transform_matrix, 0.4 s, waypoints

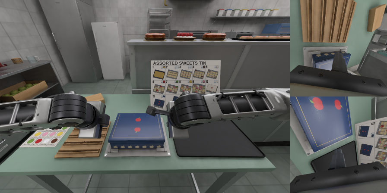R 408 -138 952, 56 -5 -83, 83 -8 56, 0. L 434 125 953, 55 -6 -83, 83 -9 56, 0. Base. Camera 129 -9 1272, 84 -9 -54, -10 -99 0
right matrix: 0.098 0.825 0.556 0.408 0.995 -0.082 -0.055 -0.138 0.000 0.559 -0.829 0.952; gripper: 0.000
left matrix: 0.107 0.825 0.555 0.434 0.994 -0.089 -0.058 0.125 0.001 0.558 -0.830 0.953; gripper: 0.000
base: 0.000 0.000 0.000

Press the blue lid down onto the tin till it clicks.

right matrix: 0.099 0.824 0.558 0.429 0.995 -0.084 -0.052 -0.094 0.004 0.560 -0.828 0.936
left matrix: 0.101 0.823 0.559 0.444 0.995 -0.086 -0.053 0.079 0.004 0.562 -0.827 0.937
base: 0.000 0.000 -0.001
